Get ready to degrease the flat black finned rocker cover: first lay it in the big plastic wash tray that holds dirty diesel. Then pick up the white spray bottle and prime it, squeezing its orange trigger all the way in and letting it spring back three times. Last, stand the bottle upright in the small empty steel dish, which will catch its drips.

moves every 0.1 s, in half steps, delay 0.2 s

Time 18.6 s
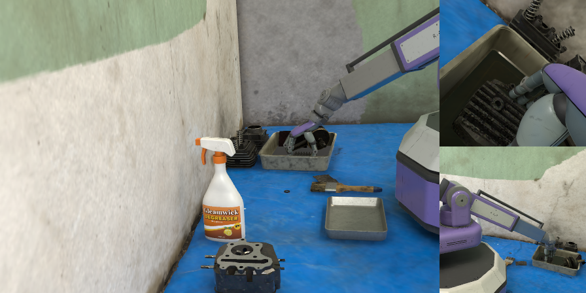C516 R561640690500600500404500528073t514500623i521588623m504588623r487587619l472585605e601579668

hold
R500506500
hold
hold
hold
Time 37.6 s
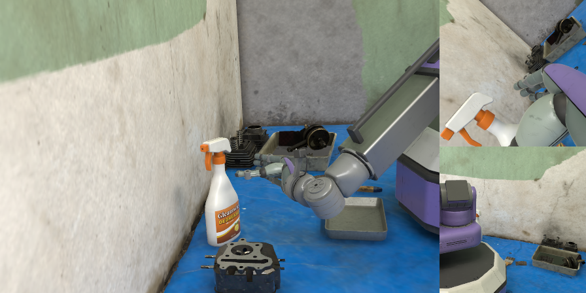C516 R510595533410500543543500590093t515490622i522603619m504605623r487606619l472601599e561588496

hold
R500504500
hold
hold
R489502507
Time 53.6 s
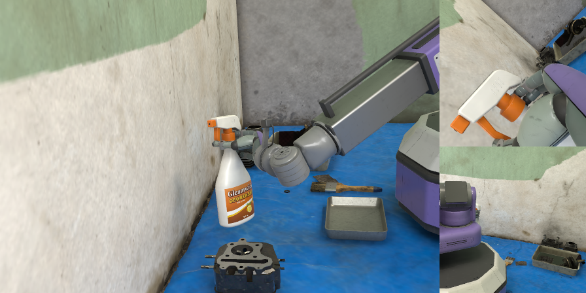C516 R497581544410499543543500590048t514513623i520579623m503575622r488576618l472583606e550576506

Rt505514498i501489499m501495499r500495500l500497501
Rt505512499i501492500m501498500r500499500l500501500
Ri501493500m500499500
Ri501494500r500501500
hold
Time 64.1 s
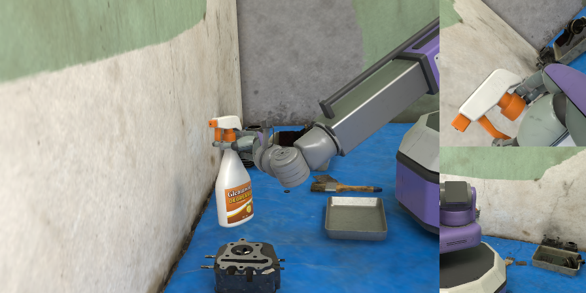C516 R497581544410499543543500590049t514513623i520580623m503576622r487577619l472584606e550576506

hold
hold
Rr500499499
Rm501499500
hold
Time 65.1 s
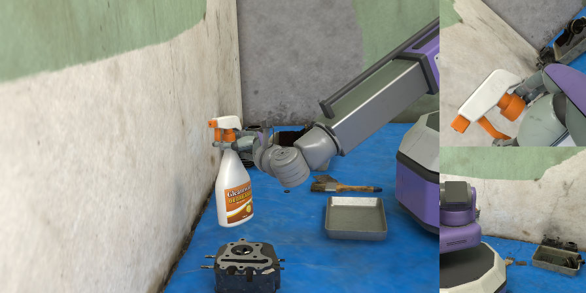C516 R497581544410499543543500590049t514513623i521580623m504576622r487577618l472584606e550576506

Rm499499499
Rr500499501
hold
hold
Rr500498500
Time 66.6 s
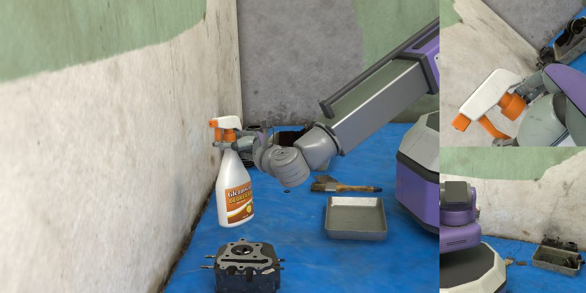C516 R497581544410499543543500590050t514514623i520580623m504576622r487577619l472584606e550576506

R500504500500500500500
hold
hold
hold
Rt505516498i501488499m500495499r501496500l500497501
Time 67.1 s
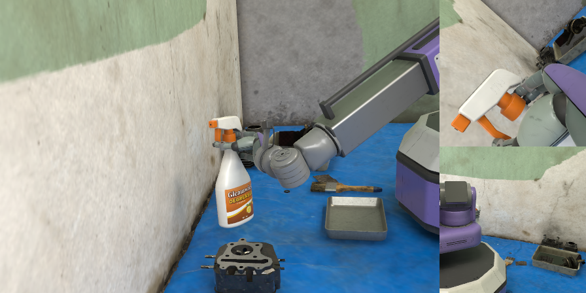C516 R497581544410499543543501590049t514514623i520580623m504576622r487577619l472584606e550577506

Rt504513498i501492500m500498499r501499500l500501500
Rt505509499i501495500m500505500r501506501l500503499
Rt505508499i501497500m500510500r500509501l500503499
Rt505507500i501497501m500510501r500508500
Rt506508500i501496501m500505501
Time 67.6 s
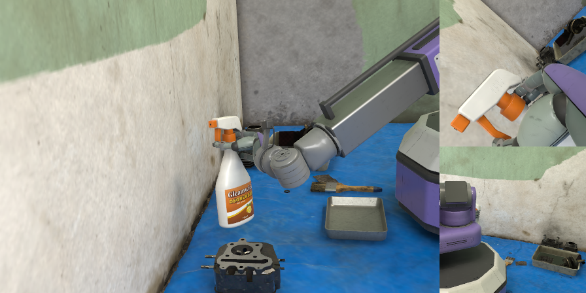C516 R497581544410499543543501590051t514513623i521581623m504578622r488580619l472585605e550576506

Rt506508499r500501500
Ri502494500
Rt506509499
Ri502494500
Rt505508500
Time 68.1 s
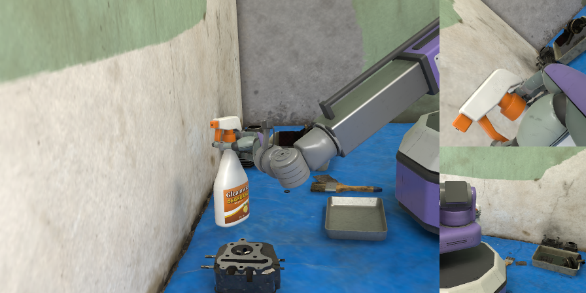C516 R497581544410499543543501590059t515510623i521584623m504585623r488585619l472586605e550576506

hold
Ri501495500
Rt504506499i500495499
hold
Rt503505499
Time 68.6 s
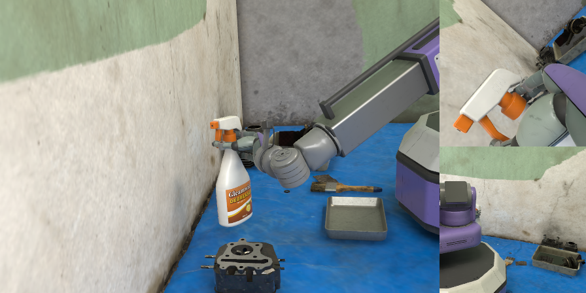C516 R497581544410499543543501590058t516511623i522584623m504585623r488585619l472586605e550576506

Rt502504500
Rt501504500
Rt501503500i502497501
Rt500503500l501499500
hold
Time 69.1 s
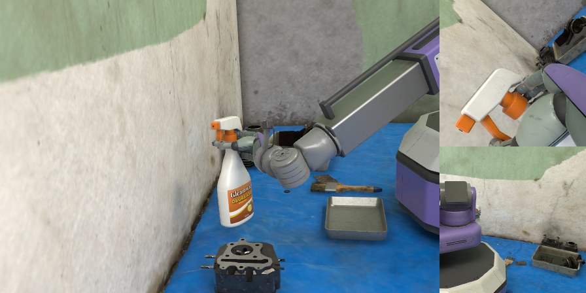C516 R497581544410499543543501590058t517511623i520583622m504585623r488585619l472587605e550576506

hold
Rt501504499
Ri501498500l499500500
Rt501503500i501499500m500497500r500498500l499505498
Rt500502500i501500500m500494500r500494500l499506498
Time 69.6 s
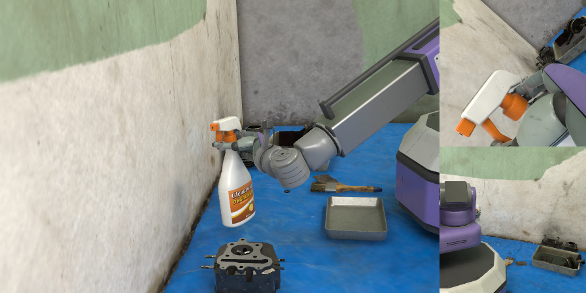C516 R497581544410499543543501590059t515510622i521583623m504585623r488585619l473587605e550576506

Rt500501500m500491500r500491500l500506498
Ri501500500m500490500l500506498
Rt501504500i501499500m501500500r499500500
Rt501510499i501498500r500499500
Rt500515498i501496500m501500499
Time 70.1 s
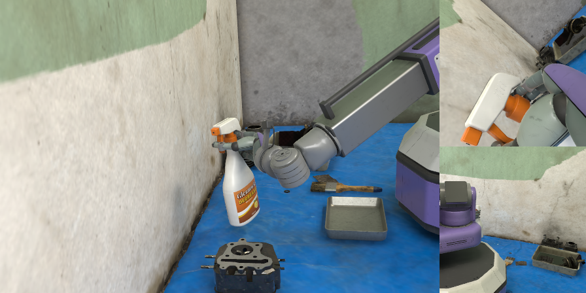C516 R497581544410499543543501590056t515509622i520582623m503578624r488581620l472596602e550576506

Ri501495500m500497499
Rt500510499i501495500r500498500
R502500501498500501500t500508499i502496500m500498499
R505508503496500507500t500507499i502497500
R505522505494500516500
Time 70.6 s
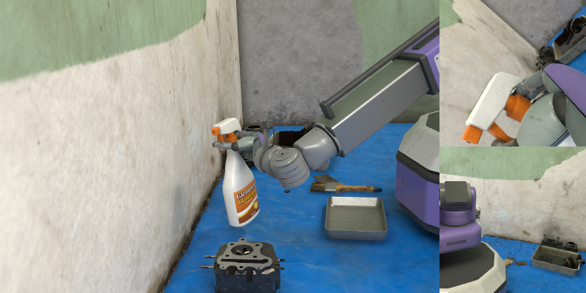C516 R497581544410499543543501590055t514511622i519582623m504580623r487583620l472597601e550576506

R502540506495500514500t501506500i502498501m500498500r500499500
R499552504498500507500
R501550502i502497500
R500538500m500499500
R500526500t503506500i501498500
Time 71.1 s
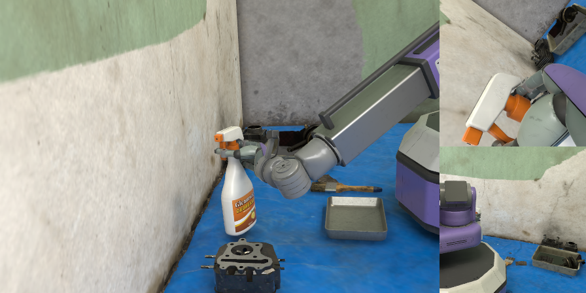C516 R498589545410491543542509590056t513510622i520583623m504580623r487583620l472597601e550586507

R500520500
R500520500t500502500i499499500r500499500
R499518498t497500500i499499500m500501500r500499500
R499516498t496499500r499500500l499500500
Ri499500500m500502500r500501500l498500500
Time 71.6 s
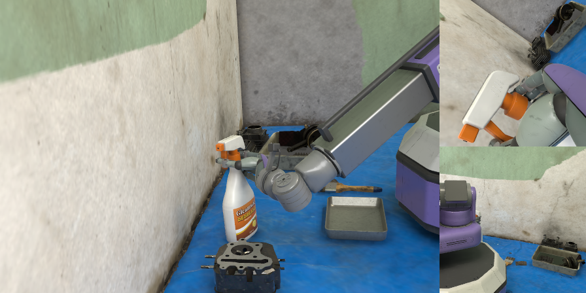C516 R498594546410491543542508590057t517510622i521584623m504579623r488584620l473597601e550589507

Rt498499500m500502500l498501500
Rt499498500i499501500m500503500r500502500
Ri500501500l498501500
Ri500502500m500502500r499502500l497501500
Rt501496500i500505500m500506500r499506500l497503499
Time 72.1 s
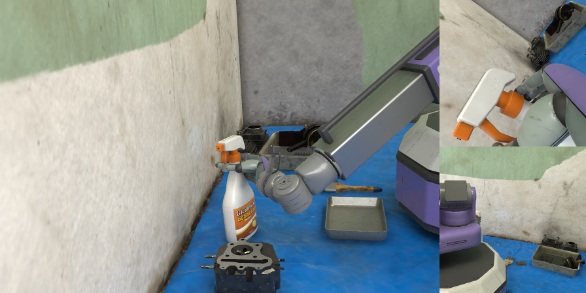C516 R498595545410492543542508590061t513507623i520585623m504582623r488586620l474599600e550590507

Rt501493500i501509499m500511500r499509500
Rt502493500i501510498m500510500r500510499l497502499
Rt501496499i501508498r500505500
Ri500502500r500501500
Ri500498501l498498501
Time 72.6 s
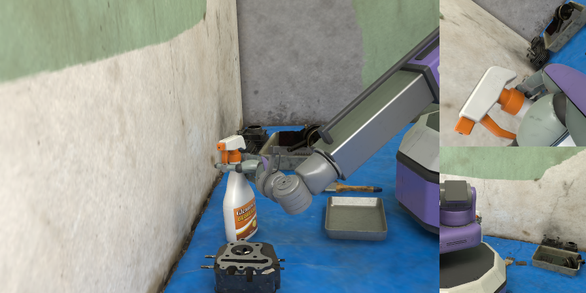C516 R498595545410492543542508590079t514500623i521596621m504594623r487596619l472604597e550590507

Rr500499500
Rl498497502
Rl498500500
Rl498499501
Rm500501500l498497502
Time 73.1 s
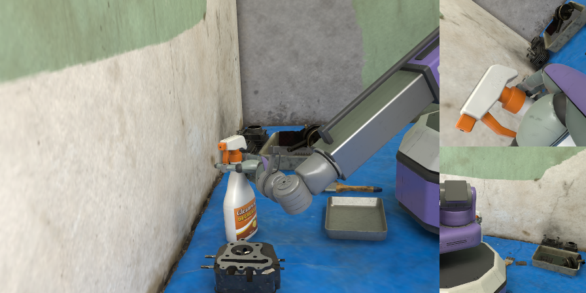C516 R498595545410492543542508590080t515500622i521595621m504594623r487596619l471603597e550590507

R501504502499500498500l498495503
R505506503501500496500m500501500
R509506504504498491500t500499500i500501500m500502500r500501500
R511506503505498488500m500501500l499496502
R509504504503498489500t500498500i500501500m500501500r500501500l500496502
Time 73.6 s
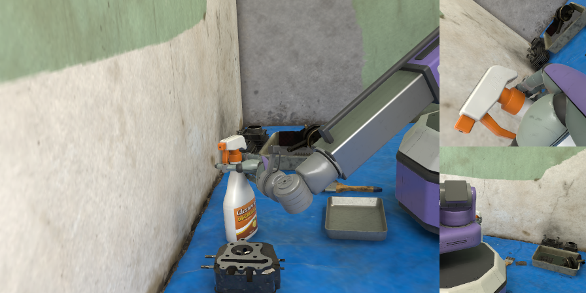C516 R499595546410494543542506590080t515500622i521595622m504595623r487596619l471601599e552590507

R507506502502498491500l502500500
Rl502502499
R502504499501500498500l501503498
R500504500l500502499
Rl500502499
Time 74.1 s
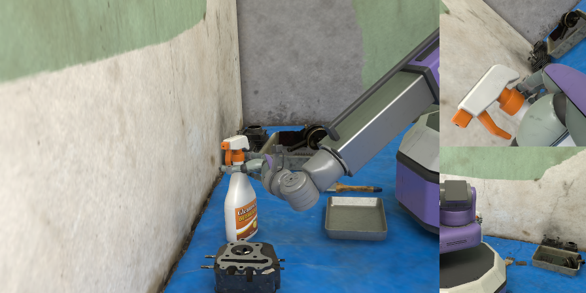C516 R501596546409500541541501591083t514498622i521596621m504596623r487597619l472600599e554589508

Rl500501500
Rt501500500
R502504499
R504504501t500501500r500499500l500498501
R504504501500502500500t500506501i500497501m500499500l500496502
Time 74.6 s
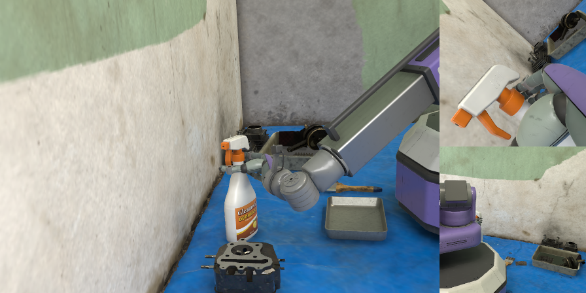C516 R501596546409500541541500591083t515498622i521596621m504596623r487597619l472602598e554589508

R504502501t500502500i500499500l500499500
R504502499t500504500i500498500l500498501
Rt500498500i501500500l500497502
Rt500501500i500498501m500498500r500498500l500501500
Rt500504500i500495501m500494500r500494500l500500501
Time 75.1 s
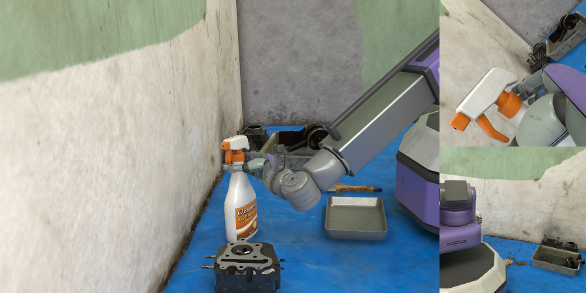C516 R502595546409500542542500591077t515502622i521594622m504596623r487596619l472598600e555589508

Rt500508500i500492501m500491500r500491500l500498501
Rt500510500i500490501m500490500r500490500l500494503
Rt500509500i500489500m500489500r500489500l500492503
Rt500507500i500489500m500489500r500489500l500491503
Rt500494500i500501500m500489500r500489500l501492503
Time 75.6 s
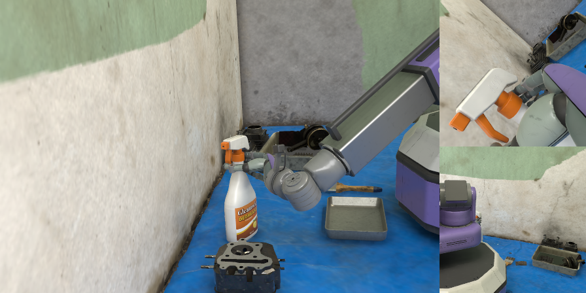C516 R502595546409500542542500591060t515510622i521585623m504585623r487586620l472594602e555589508

Rt500496500i500498500m500499500r501500500
Rt500504500i500496500r500499500l500494502
Rt501510499i500493500m500500499r500498499l500492502
Rt501512499i500493500r500498500l500499500
Rr500498500l500499500
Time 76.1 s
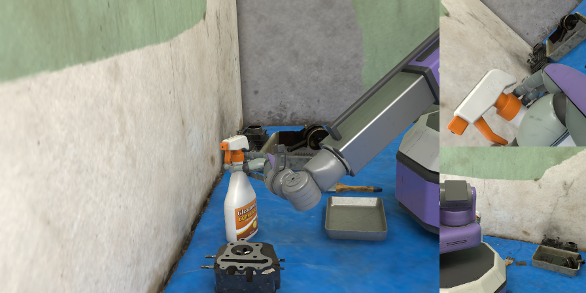C516 R502595546409500542542500591057t515508623i521581623m504579623r487580620l473584606e555589508

R500504500500502500500t500512498i499489499m500494499r500497500l500499500
Rl499499500
Rl499502500
Rt502509499r500496499
Rl500503499
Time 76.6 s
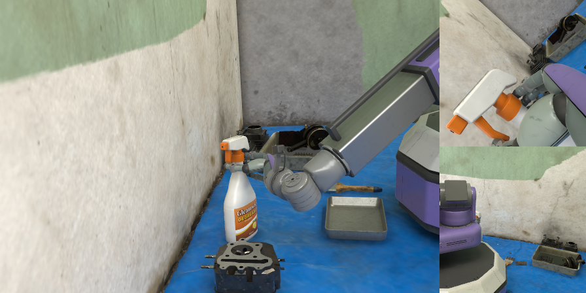C516 R502596546409500543543500591049t514513622i521578623m504576623r487578620l473583606e555589508

Rl500501500
R500496500
R500488500
R504470501
R512450499
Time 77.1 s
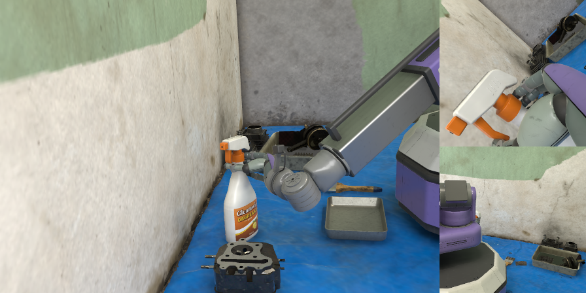C516 R502595546409500542542500591048t513513622i520577623m504575622r487577619l472586605e555588508

R519440501
R524444504t505510499i501491500l500499500
R522460505
R515474502
R506490500t505510498m500498500l500504499
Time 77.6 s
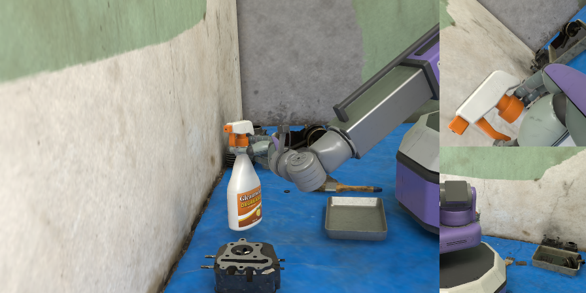C516 R506582547409500542542500591048t513513622i520577623m504575622r487576619l472585605e560576509

hold
R500502500
hold
hold
Rt506515497i501488498m500497499l500499500
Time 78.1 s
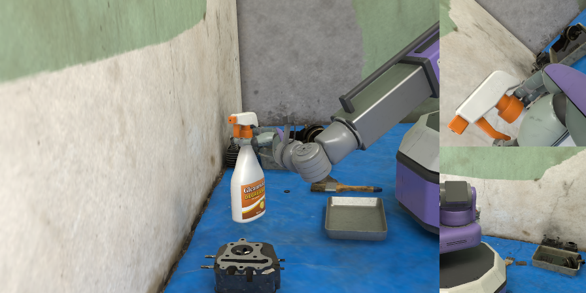C516 R508580547410500543543500590048t513513622i520577623m503575623r487576619l472589604e561574509

Rt506525494i501483497m500494498r500497500
Rt507528493i501481497m500493498
Rt507529492i500479496m501490498r500496500l500503499
Ri500478496m501490498r500496500l500504499
hold
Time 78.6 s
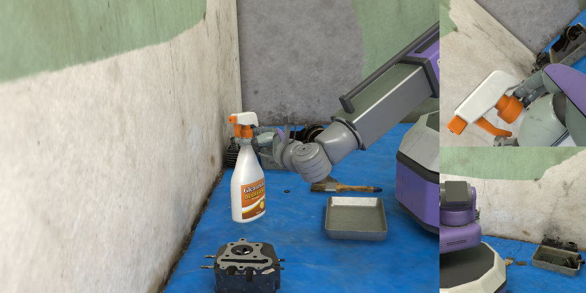C516 R508580547410500543543500590039t514519621i521575623m503572622r487574619l472588604e561575509

Rt506527492r500497500
R500504500t506525493i500482497m500494499
Rt503512498i500492499m500498500r500499500
Rt500501500i500501500m500501500r500501500
Rt501500500
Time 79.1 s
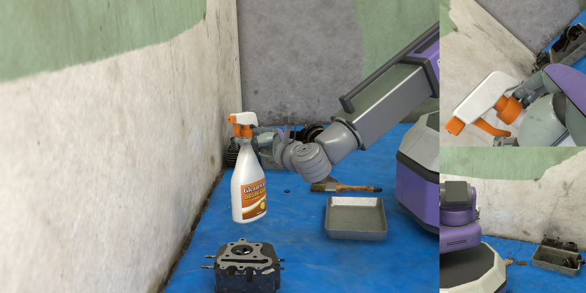C516 R508580547410500543543500590039t514517622i521573623m504570622r487571619l472592603e562575509

Rt501501500m500500499r500501500l500501500
Ri500498500m500499499l500501499
Rt503503499i500499500m500500499r500500499l500502499
Rt503501499i501503500m500504500r500505499l500505498
Rt504501499i502504500m500508500r501508500
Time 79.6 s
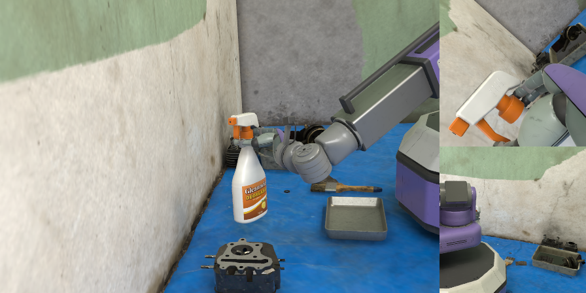C516 R508580547410499543543500590051t512510623i520578623m504574623r487576620l472593603e562575509

Rt505502498i502503500m501509500r501507500
Rm501507500r501504500
Ri502501500r501500500
Rt499503500i502499500m500498500r500498500l500497501
Rt498502501r500499500l500494503
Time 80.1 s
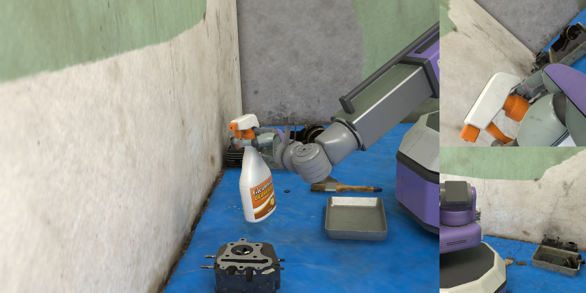C516 R508580547410499543543501590059t516511621i520584623m504585623r488586619l472597601e562575509

Rt497502501r500497500l500492503
Rm500498500l500491503
Rt498504500i502499500r500499500l500502499
R501506502500500500500t498505499i502499500r500499500l500505498
R505512503497500505500l500506498
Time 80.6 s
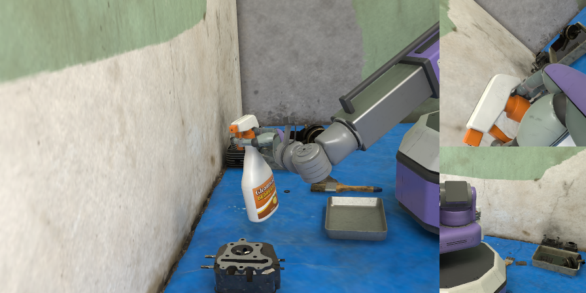C516 R508580547410499543543501590058t515510622i519583623m504583623r488585619l472590604e561575509

R507520504494500510500
R510528506491500515500t501504500m500498500
R512536505489500515500
R512538505493500512500
R507538504
